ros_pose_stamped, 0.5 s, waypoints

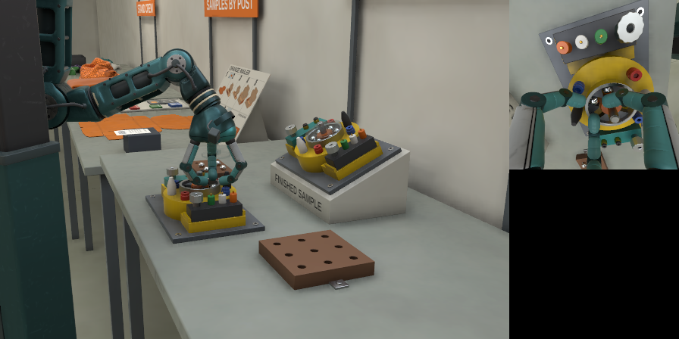R 207 -241 67, 0 0 -100, -10 100 0, 27, tips 0 -22 137, 19 11 137, -19 11 137. Base. Camera -704 -847 400, 84 47 -27, 49 -87 0
pose: {position: {x: 0.2065, y: -0.2410, z: 0.0674}, orientation: {x: -0.048, y: 0.999, z: 0.001, w: 0.002}}
gripper: {position: 0.0273}
thumb: {thumb_x: 0.0000, thumb_y: -0.0223, thumb_z: 0.1368}
index: {index_x: 0.0188, index_y: 0.0108, index_z: 0.1367}
middle: {middle_x: -0.0190, middle_y: 0.0110, middle_z: 0.1367}
base: {forward: 0.0000, left: 0.0000, turn_left: 0.000}

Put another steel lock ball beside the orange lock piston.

pose: {position: {x: 0.2220, y: -0.2284, z: 0.0981}, orientation: {x: -0.056, y: 0.998, z: 0.000, w: 0.000}}
gripper: {position: 0.0272}
thumb: {thumb_x: 0.0000, thumb_y: -0.0222, thumb_z: 0.1368}
index: {index_x: 0.0189, index_y: 0.0109, index_z: 0.1367}
middle: {middle_x: -0.0191, middle_y: 0.0110, middle_z: 0.1366}
